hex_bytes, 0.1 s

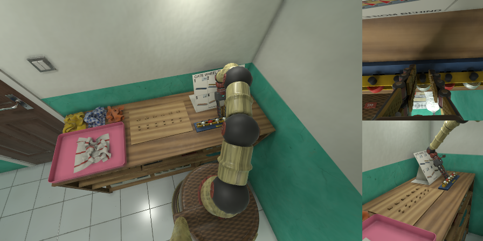R 318 884 593, 15 81 -57, 97 0 25, 26. Base. Camera 934, 0 86 52, 100 0 0

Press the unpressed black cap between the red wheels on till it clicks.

8038007F6800800800CDE800800800
